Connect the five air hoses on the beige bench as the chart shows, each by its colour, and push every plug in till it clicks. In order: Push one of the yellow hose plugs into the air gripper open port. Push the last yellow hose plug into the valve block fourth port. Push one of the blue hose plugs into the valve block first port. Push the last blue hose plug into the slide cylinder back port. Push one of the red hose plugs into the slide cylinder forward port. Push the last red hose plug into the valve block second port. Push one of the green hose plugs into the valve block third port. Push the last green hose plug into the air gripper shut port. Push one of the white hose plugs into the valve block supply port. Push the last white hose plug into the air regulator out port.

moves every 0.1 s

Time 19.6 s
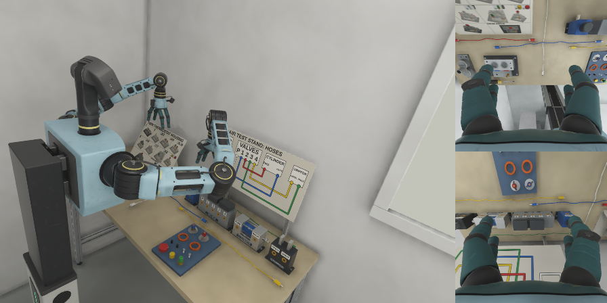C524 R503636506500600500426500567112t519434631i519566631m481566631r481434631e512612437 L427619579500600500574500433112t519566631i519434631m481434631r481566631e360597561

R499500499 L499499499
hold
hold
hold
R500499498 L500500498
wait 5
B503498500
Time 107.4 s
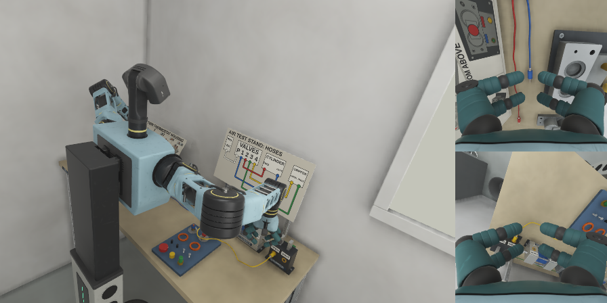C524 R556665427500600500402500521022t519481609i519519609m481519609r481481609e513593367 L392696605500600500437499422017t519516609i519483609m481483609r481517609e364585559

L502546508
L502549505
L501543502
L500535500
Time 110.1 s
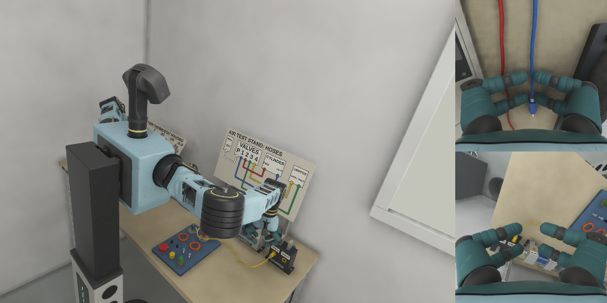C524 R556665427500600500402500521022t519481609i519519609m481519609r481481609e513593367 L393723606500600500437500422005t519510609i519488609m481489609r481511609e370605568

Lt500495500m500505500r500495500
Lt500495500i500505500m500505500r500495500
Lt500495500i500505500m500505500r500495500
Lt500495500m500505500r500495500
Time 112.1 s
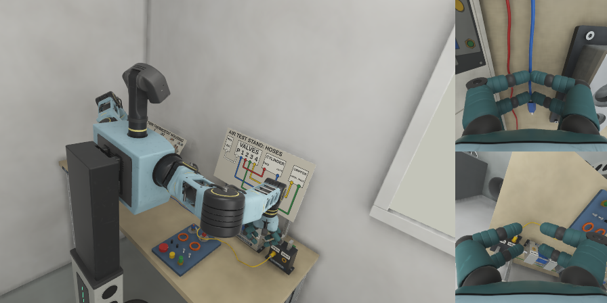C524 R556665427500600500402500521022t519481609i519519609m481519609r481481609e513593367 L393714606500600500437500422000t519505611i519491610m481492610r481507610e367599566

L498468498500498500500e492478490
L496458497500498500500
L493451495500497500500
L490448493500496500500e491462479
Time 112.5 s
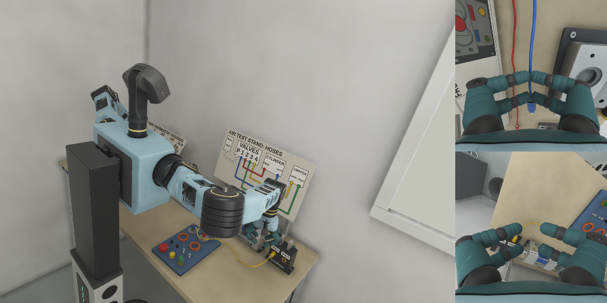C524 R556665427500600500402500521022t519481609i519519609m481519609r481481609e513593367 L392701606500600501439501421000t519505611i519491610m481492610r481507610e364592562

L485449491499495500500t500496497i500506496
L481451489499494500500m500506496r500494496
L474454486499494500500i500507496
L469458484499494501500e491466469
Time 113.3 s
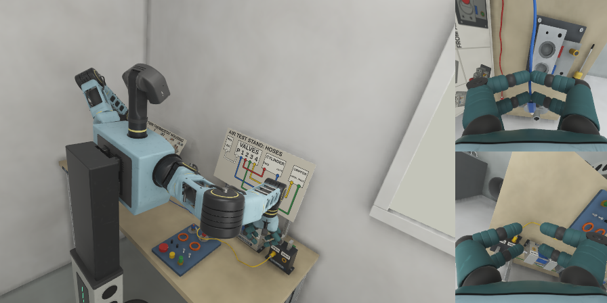C524 R556665427500600500402500521022t519481609i519519609m481519609r481481609e513593367 L374676598500600501449501414000t519505611i519492610m481493610r481507610e357571544

L453474486499494500500
L451476489500494500500e483494470
L449479492500495501500
L449482495500495501500
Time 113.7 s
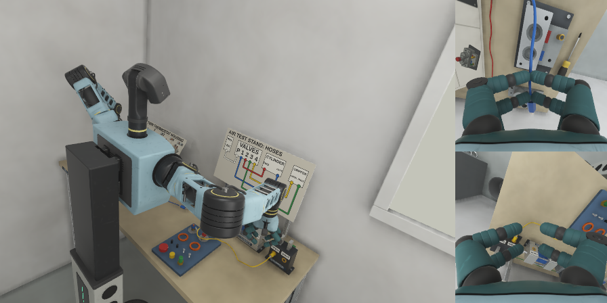C524 R556665427500600500402500521022t519481609i519519609m481519609r481481609e513593367 L359669595500600501454501411000t519505611i519492610m481493610r481507610e352568535

L454486497499496501500
L463490498
L477494499499498500500
L488497500i500506496
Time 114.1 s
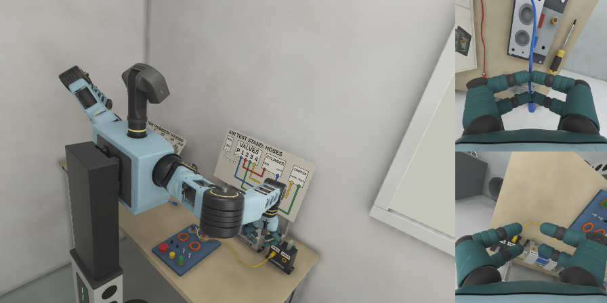C524 R556665427500600500402500521022t519481609i519519609m481519609r481481609e513593367 L348666595501600500457500410000t519505611i519492610m481493610r481507610e348569531

Lt500497497i500505497m500505497r500496497
L498499500500500501500
hold
hold
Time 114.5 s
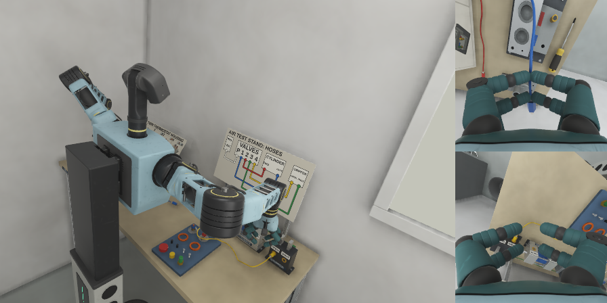C524 R556665427500600500402500521022t519481609i519519609m481519609r481481609e513593367 L347665595500600500457500410000t519506610i519492610m481493610r481507610e348569531

L500500499
Le495504497
Le485514491
Le476524486
Le471532484
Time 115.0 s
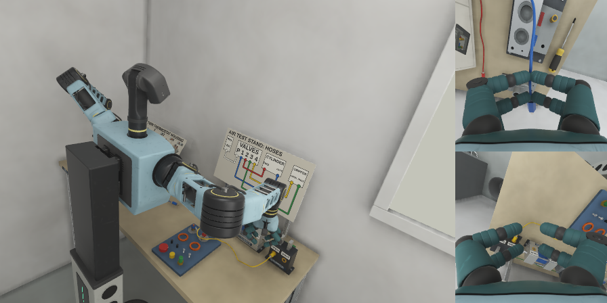C524 R556665427500600500402500521022t519481609i519519609m481519609r481481609e513593367 L348666595500600500457500410000t519506610i519492610m481493610r481507610e345572529

Le471537484
Le473540485
Le475543487
Le478544489
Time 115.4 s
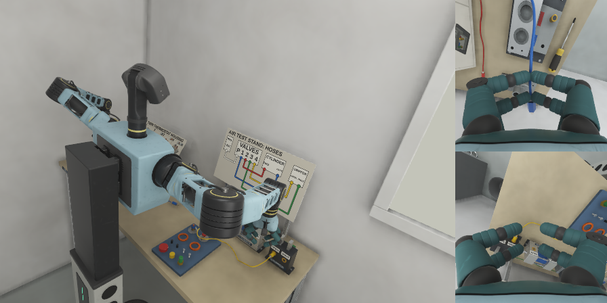C524 R556665427500600500402500521022t519481609i519519609m481519609r481481609e513593367 L347666595500600500457500410000t519506610i519492610m481493610r481507610e336584524

Le481545491
Le485546493
Le488546494
Le491547495
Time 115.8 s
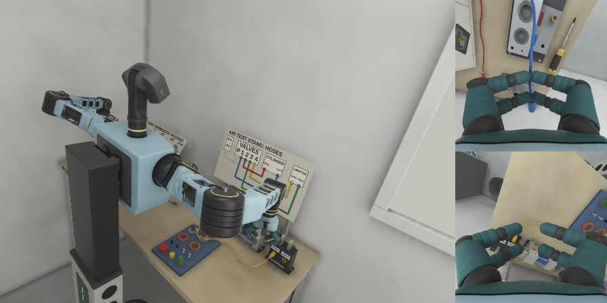C524 R556665427500600500402500521022t519481609i519519609m481519609r481481609e513593367 L347666595500600500457500410000t519506610i519492610m481493610r481507610e331598522

Le494547498
Re500502500 Le497547500
Le499537500
hold
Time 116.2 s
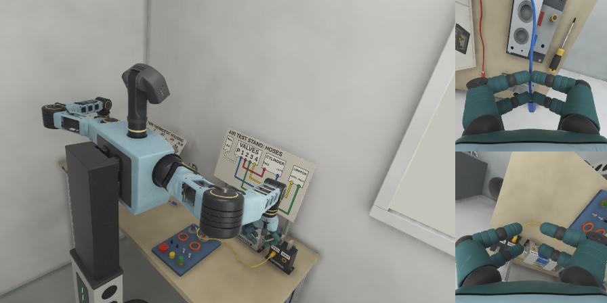C524 R556665427500600500402500521022t519481609i519519609m481519609r481481609e513593366 L347666595500600500457500410000t519506610i519492610m481493610r481507610e329612521

hold
hold
hold
hold
L510499499500503500500
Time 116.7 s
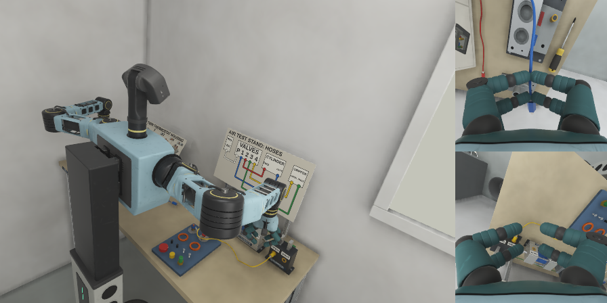C524 R556665427500600500402500521022t519481609i519519609m481519609r481481609e513593366 L347666595500600500457500410000t519506610i519492610m481493610r481507610e329614521

L521499499500507500500
L537500498500512500500
L550502496500516500500
L558502494500519500500
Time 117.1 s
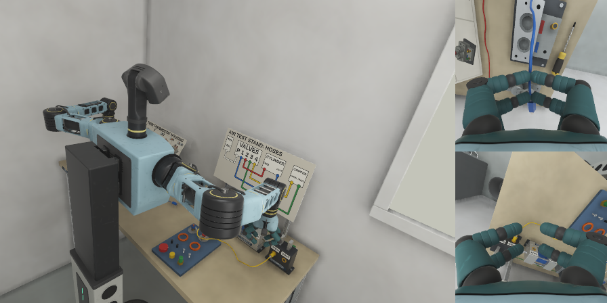C524 R556665427500600500402500521022t519481609i519519609m481519609r481481609e513593366 L356666595499600500449500414000t519506610i519492610m481493610r481507610e330614523

L562502493500521499500e505502517
L562501491500522499500
L562501490500522499500r500495497
L561502487500522499500t500496497i500505496r500494496
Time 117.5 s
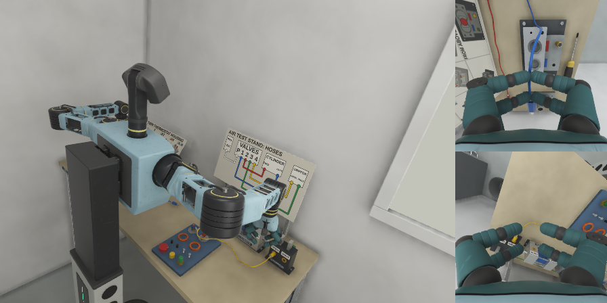C524 R556665427500600500402500521022t519481609i519519609m481519609r481481609e513593367 L375666592499600500431500428000t519506610i519492610m481493610r481507610e332614529

L560502485500522499500i500506496m500506496
L559502482500522499500t500495497
L557502479499522499500
L555503476499522499500
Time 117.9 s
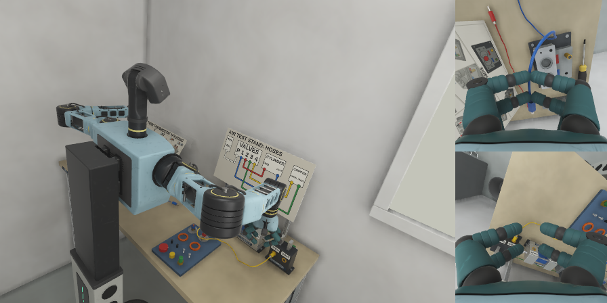C524 R556665427500600500402500521022t519481609i519519609m481519609r481481609e513593367 L393667587499600501416500446000t519505610i519492610m481493610r481507610e335613537

L554503474499522499500
L553504472500522499500
L552504470500522499500
L552504468500522499500
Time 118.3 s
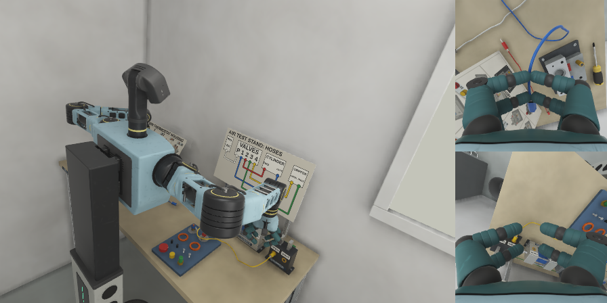C524 R556665427500600500402500521022t519481609i519519609m481519609r481481609e513593367 L410668578500600500406500467000t519505610i519492610m481493610r481507610e341612546

L551504466500522500500
L551504465500522500500
L552504464499522499500
L552504463499522499500
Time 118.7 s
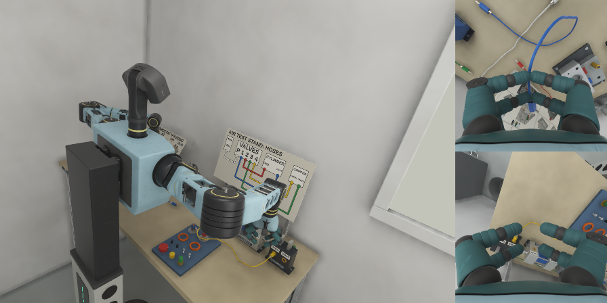C524 R556665427500600500402500521022t519481609i519519609m481519609r481481609e513593367 L425670568499600501401499490000t519505610i519492610m481493610r481507610e350612556

Re500501500 L552505463499521499500e548498536
L551505462500521499500
L550505463500521499500
L549506462500522499500
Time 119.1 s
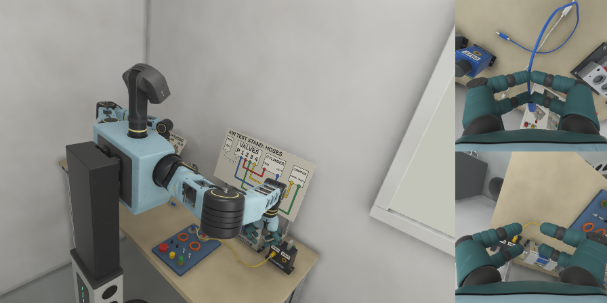C524 R557665427500600500402500521022t519481609i519519609m481519609r481481609e513593367 L441671556499600500401499512000t519505610i519492610m481493610r481507610e366612567

L549507462500521499500
L549507461500520499500
L549508461499518499500e567501514
L548509460499517499500
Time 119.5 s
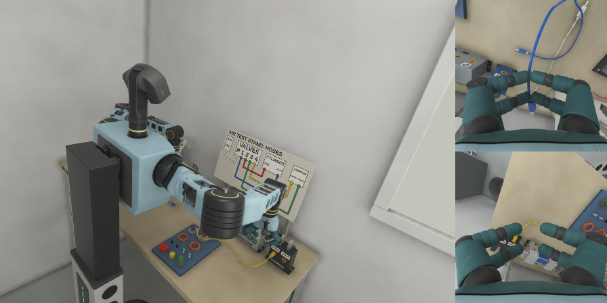C524 R557665427500600500402500521022t519481609i519519609m481519609r481481609e513593366 L456674544499600501406499534000t519505610i519492610m481493610r481507610e387612573

L547510460499516499500
L547511460500516499500
L546512460500516499500
L546515461500516499500
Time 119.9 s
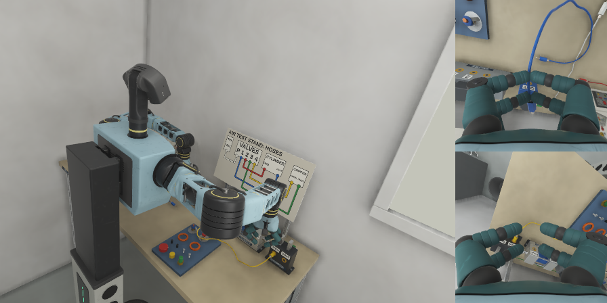C524 R557665427500600500402500521022t519481609i519519609m481519609r481481609e513593366 L471677531499600500413499549000t519505610i519492610m481493610r481507610e408614572

L546518463500517498500e560508484
L545524464501516498500
L543530467502515497500
L538538471503512496500
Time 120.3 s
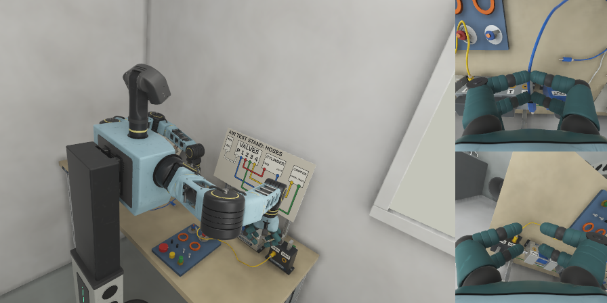C524 R557665427500600500402500521022t519481609i519519609m481519609r481481609e513593366 L485684520500600501423499564000t519505610i519492610m481493610r481507610e426617566

L532545476503510495500
L522552486503507496500
L513555494502505497500
L506551500
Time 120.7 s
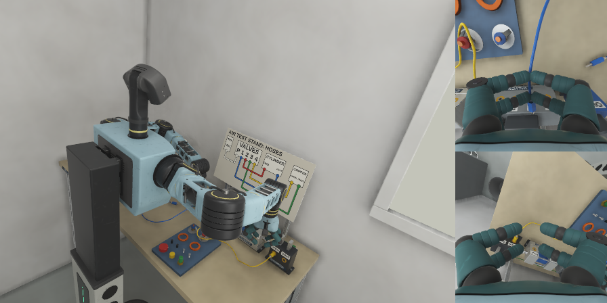C524 R557665427500600500402500521022t519481609i519519609m481519609r481481609e513593366 L493699513502600504429499570000t519505610i519492610m481493610r481507610e436625559

L503542503501501498500
L501527503
hold
hold
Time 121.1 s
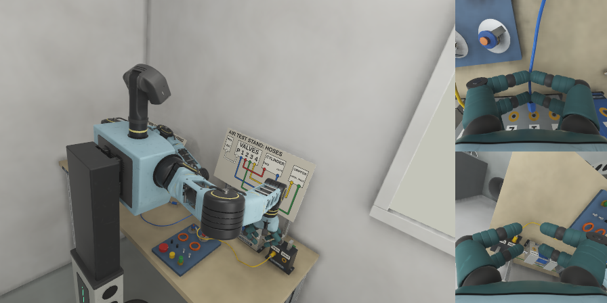C524 R557665427500600500402500521022t519481609i519519609m481519609r481481609e513593366 L494709514504600504430499571000t519505610i519492610m481493610r481507610e436630557

Lt500496497i500505497m500505497r500495497
Lt500497497m500504497r500496497
hold
hold
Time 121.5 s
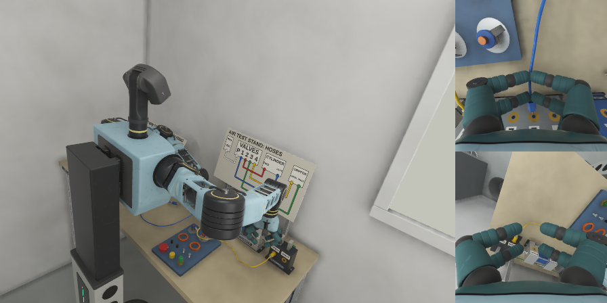C524 R557665427500600500402500521022t519481609i519519609m481519609r481481609e513593366 L494710514504600505430500571000t519505610i519492610m481493610r481507610e436630557

hold
hold
L498500501
hold
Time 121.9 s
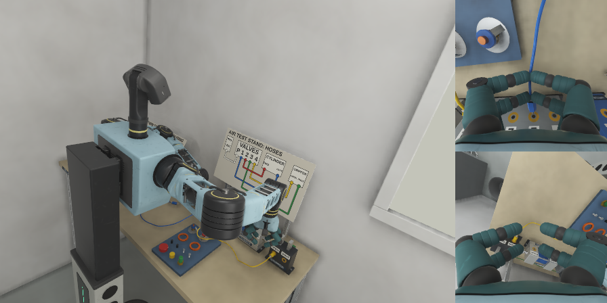C524 R557665427500600500402500521022t519481609i519519609m481519609r481481609e513593366 L494710514504600505430500571000t519505610i519492610m481493610r481507610e436630557

hold
hold
hold
L499499501501501499500
L500499503
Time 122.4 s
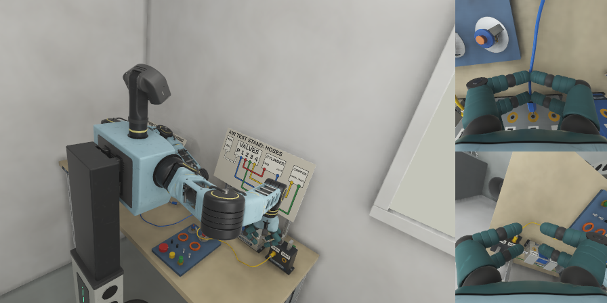C524 R557665427500600500402500521022t519481609i519519609m481519609r481481609e513593366 L494710514504600505430500571000t519505610i519492610m481493610r481507610e436630557

L500499504502501498500
L500499504502501498500
L500499503
L499499502501501499500
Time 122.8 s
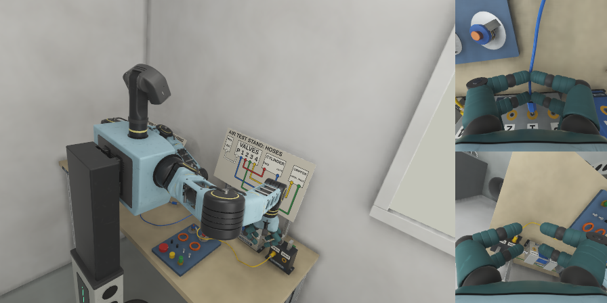C524 R557665427500600500402500521022t519481609i519519609m481519609r481481609e513593366 L495709515506600507431500572000t519505610i519492610m481493610r481507610e436630558

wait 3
L499499500
L500498500
hold
L501498501
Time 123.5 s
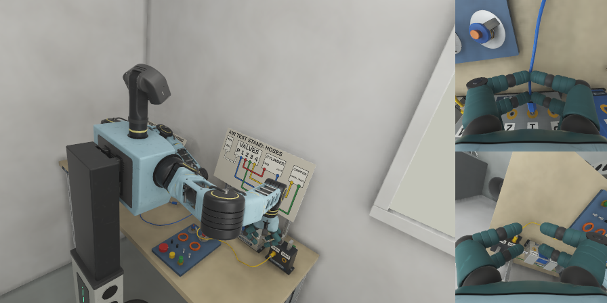C524 R557665427500600500402500521022t519481609i519519609m481519609r481481609e513593366 L495709516506600507431500572000t519505610i519492610m481493610r481507610e436629558

L501499502
L501499503e502496499
L501499503
L501499503
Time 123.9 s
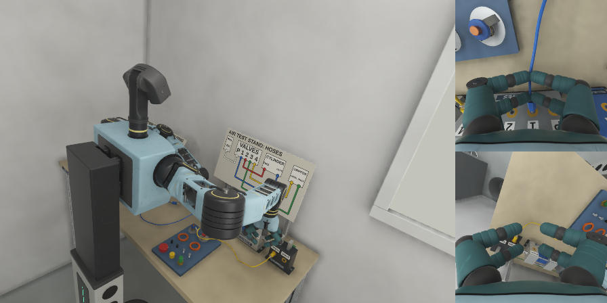C524 R557665427500600500402500521022t519481609i519519609m481519609r481481609e513593366 L496709516506600507431500572000t519505610i519492610m481493610r481507610e436629558

L501500503
L501500503
L501500503
Lm500505497
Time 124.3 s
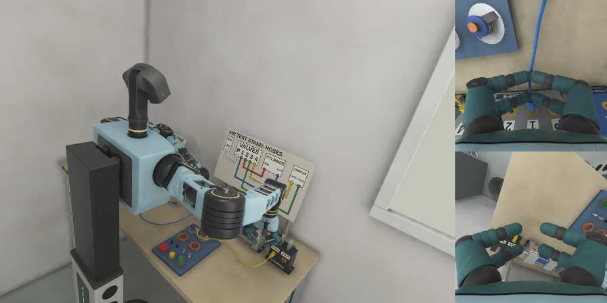C524 R557665427500600500402500521022t519481609i519519609m481519609r481481609e513593366 L496709517506600507431499572000t519505610i519492610m481493610r481507610e436628558

Lr500495497
Lt500496497m500506496r500495496
Lt500495497i500506496r500494496
hold
Lt500495496i500507495m500507495r500493495
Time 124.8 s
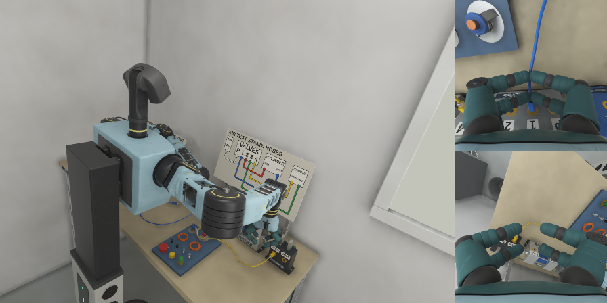C524 R557665427500600500402500521022t519481609i519519609m481519609r481481609e513593366 L497709517507600507431500572000t519505610i519492610m481493610r481507610e436628558

L500499501t500493495i500510493m500509493r500491493
L500499502m500510493r500490493
L501499503
L501500503
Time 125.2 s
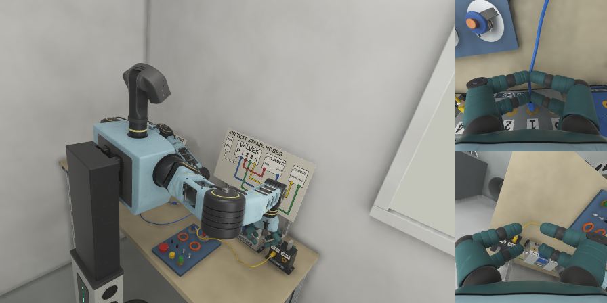C524 R557665427500600500402500521022t519481609i519519609m481519609r481481609e513593366 L497709518507600507431500572000t519505610i519492610m481494610r481506609e436628558

L502500504
L502500504
L502500505
L503500505
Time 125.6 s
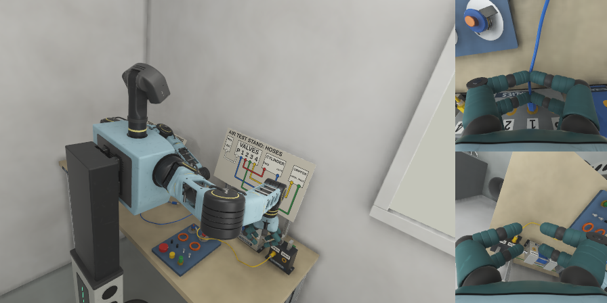C524 R556665427500600500402500521022t519481609i519519609m481519609r481481609e513593367 L497709518507600507431500572000t519505610i519492610m481494610r481506609e436628558

L503500506
L504500506
L504500506
L504500507
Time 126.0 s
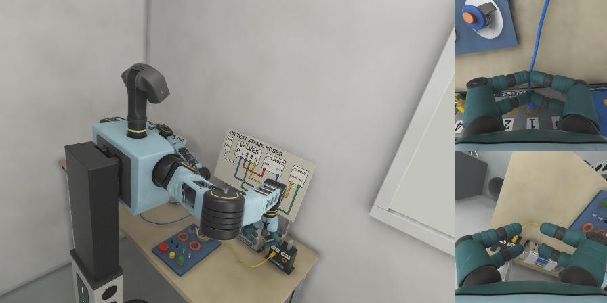C524 R556665426500600500402500521022t519481609i519519609m481519609r481481609e513593367 L498709519507600507431500572000t519505610i519492610m481494610r481506609e436628557

hold
hold
hold
L502500505
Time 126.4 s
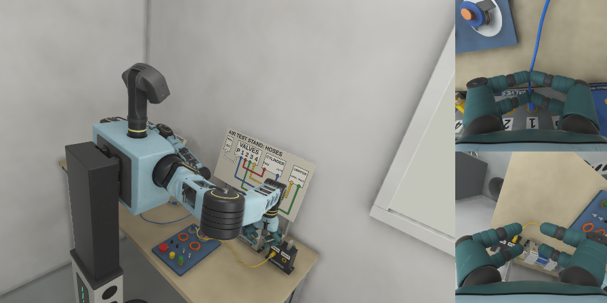C524 R556665427500600500402500521022t519481609i519519609m481519609r481481609e513593367 L498709519507600507431500572000t519505610i519492610m481494610r481506609e436628557

hold
L503500505
L503500506
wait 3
L502500505
L501500503
L500500502
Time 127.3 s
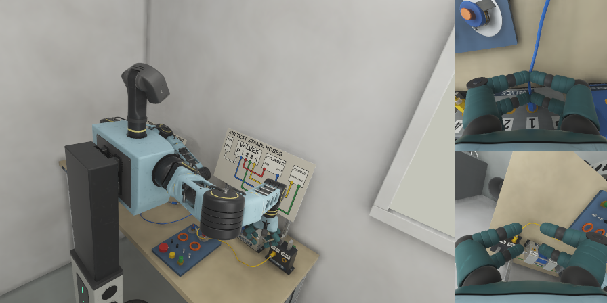C524 R556665426500600500402500521022t519481609i519519609m481519609r481481609e513593367 L498709519507600507431500572000t519505610i519492610m481494610r481506609e436629557

L498500500
L497500499
L496500498
L497500498
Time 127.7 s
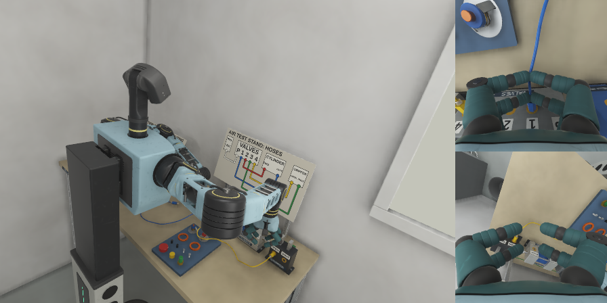C524 R557665427500600500402500521022t519481609i519519609m481519609r481481609e513593367 L498709519507600507431500572000t519505610i519492610m481494610r481506609e436629558

L497500498
Lt500495496i500508495m500507495r500494495
Lt500496497i500506496m500504497r500496497
hold
Lm500506496r500495496
hold
Lt500500498i500503497m500502497r500499497
Lt500508499i500495499m500494499r500507499
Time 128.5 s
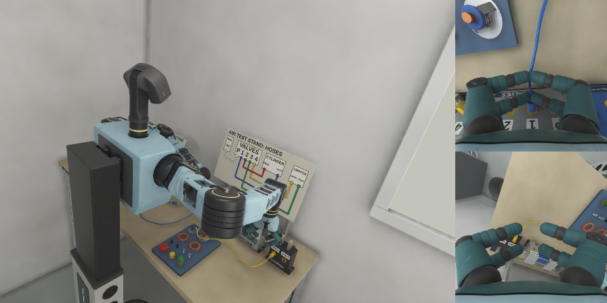C524 R557665427500600500402500521022t519481609i519519609m481519609r481481609e513593366 L498709518506600507431500572000t519505610i519492610m481493610r481506609e436629558

Lt500512499i500490499m500488500r500512500
Lt500512500i500489500m500488500r500512500
Lr500508500
Lt500503500m500497500
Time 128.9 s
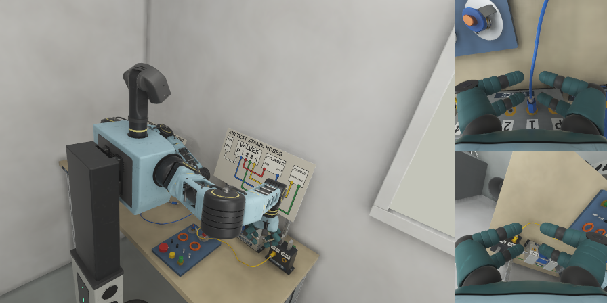C524 R557665427500600500402500521022t519481609i519519609m481519609r481481609e513593366 L497709518506600507431500572020t519518609i519482609m481482609r481518609e436629558

Li500499500r500501500
hold
hold
L498490499
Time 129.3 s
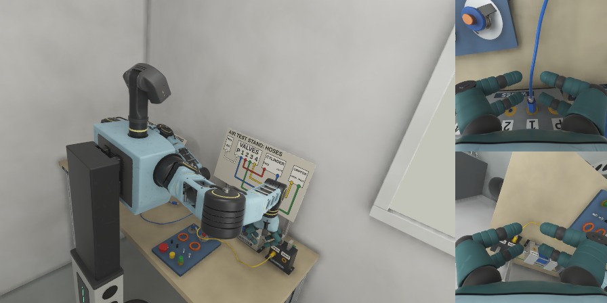C524 R557665427500600500402500521022t519481609i519519609m481519609r481481609e513593366 L497709518506600507431500572022t519519609i519481609m481481609r481519609e436629558

L497479500500501500500
L490467502499505501500
L480461504497510503500
L466463510496514504500
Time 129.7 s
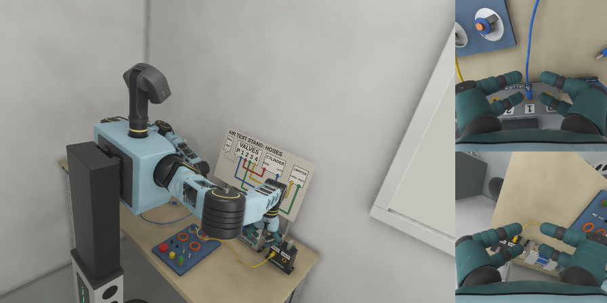C524 R557665427500600500402500521022t519481609i519519609m481519609r481481609e513593366 L494700519506600505435500576022t519519609i519481609m481481609r481519609e434625560

L455469516496517505500e462478524
L448479523496519505500
L445488527497521505500
L445497530498523504500
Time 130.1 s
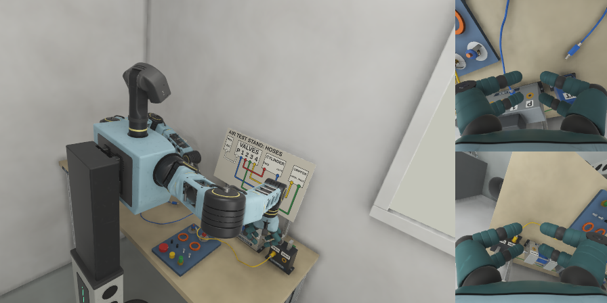C524 R557665427500600500402500521022t519481609i519519609m481519609r481481609e513592366 L480694526502600501452500588022t519519609i519481609m481481609r481519609e421619568

L445503532499525503500
L446509534499525502500
L446514534500526501500
L450519532500526501500e447497503
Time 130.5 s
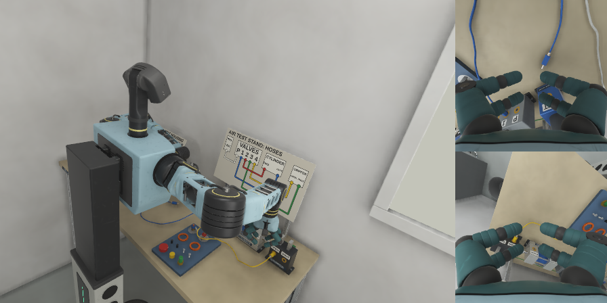C524 R557665427500600500402500521022t519481609i519519609m481519609r481481609e513592366 L464696537501600500477500597022t519519609i519481609m481481609r481519609e403617573

L457524528500525501500
L467531522500522501500
L477538516500517501500
L486539510501511500500
